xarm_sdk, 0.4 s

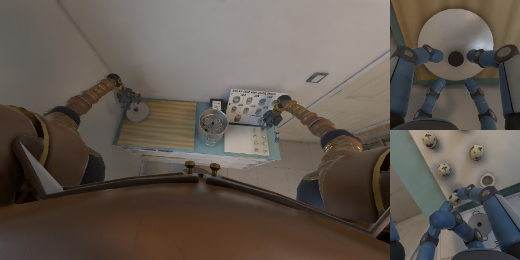R 591 -531 68, -24 -3 -97, 92 30 -24, 96, tips 0 -141 158, 19 0 179, 0 -26 113, -18 -1 179. L 668 586 123, 0 0 -100, -70 -71 0, 64, tips 0 42 179, 41 0 179, 0 -41 179, -41 0 179. Base. Camera 97 6 1049, 39 4 -92, 10 -100 0
right.set_servo_cartesian([591.4, -530.7, 68.4, -166.1, -2.5, 107.4])
right.set_gripper_position(417)
right.move_thumb(0.0, -141.3, 158.2)
right.move_index(19.1, -0.2, 179.4)
right.move_middle(0.0, -25.9, 113.1)
right.move_ring(-17.9, -0.9, 179.1)
left.set_servo_cartesian([668.1, 585.6, 123.2, 179.8, 0.0, -44.8])
left.set_gripper_position(277)
left.move_thumb(0.0, 41.9, 179.1)
left.move_index(41.2, 0.1, 179.0)
left.move_middle(-0.2, -41.4, 179.2)
left.move_ring(-41.5, 0.0, 178.8)
base.move(0.0, 0.0, 0.0)

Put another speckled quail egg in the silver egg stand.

right.set_servo_cartesian([588.2, -520.3, 159.1, -165.9, -2.8, 107.2])
right.set_gripper_position(414)
right.move_thumb(0.0, -141.5, 157.9)
right.move_index(6.9, -0.1, 172.9)
right.move_middle(0.0, -25.8, 113.0)
right.move_ring(-4.8, -1.2, 171.8)
left.set_servo_cartesian([667.9, 585.4, 123.4, 179.8, -0.1, -44.8])
left.move_thumb(0.0, 42.0, 179.1)
left.move_index(41.9, 0.1, 179.4)
left.move_middle(-0.2, -41.5, 179.2)
left.move_ring(-41.7, 0.0, 179.4)
base.move(0.0, -0.1, 0.0)
